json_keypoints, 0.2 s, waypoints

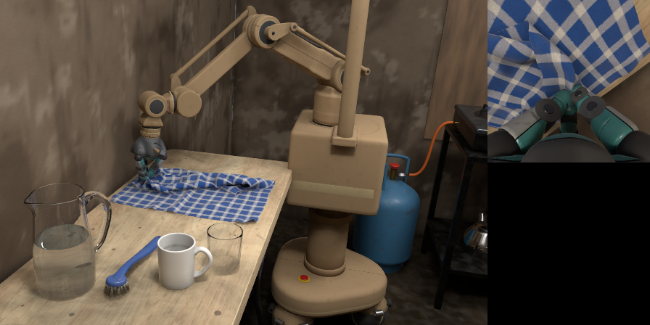R 562 489 51, 9 9 -99, 96 25 10, 1, tips 0 -6 117, 11 7 121, -12 7 117. Camera -14 1713 592, 20 -91 -35, -97 -23 4
{"arm": {"points": [552.0, 478.5, 170.5, 552.2, 486.2, 50.2, 572.2, 491.5, 52.4], "thumb": [0.0, -5.5, 116.9], "index": [11.4, 6.6, 121.0], "middle": [-11.9, 6.8, 117.1]}}

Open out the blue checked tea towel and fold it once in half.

{"arm": {"points": [553.0, 484.3, 169.8, 554.6, 492.1, 49.6, 575.2, 497.0, 52.1], "thumb": [0.0, 12.5, 100.8], "index": [-12.6, -7.4, 98.0], "middle": [5.7, -2.9, 101.5]}}
